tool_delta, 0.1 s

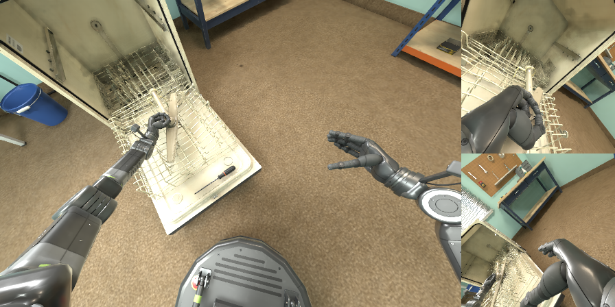R 248 425 191, -93 24 28, 32 15 94, 96, tips 15 -12 123, 21 106 124, 4 106 125, -13 107 122, -28 104 102. L -374 590 490, 70 24 67, 70 -7 -71, 0, tips 18 -38 106, 19 -52 108, 7 -44 65, -10 -42 57, -22 -41 52. Camera 800, -10 91 41, 99 11 0

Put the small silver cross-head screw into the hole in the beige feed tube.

R500500500500500500500t500500500i500500500m500500500r500500500l500500500 L498500500t501497499i501504498m500500500r500501501l501501501
